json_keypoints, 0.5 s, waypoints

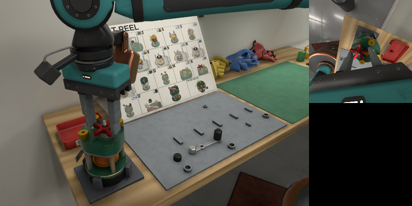R 788 335 152, 1 1 -100, 99 -13 0, 46. Camera 579 667 409, 26 -83 -49, -96 -29 -2
{"arm": {"points": [787.8, 334.4, 271.8, 755.8, 339.3, 151.6, 821.0, 330.6, 151.9]}}

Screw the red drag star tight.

{"arm": {"points": [787.7, 333.6, 271.6, 766.7, 353.9, 151.5, 808.8, 311.7, 151.8]}}
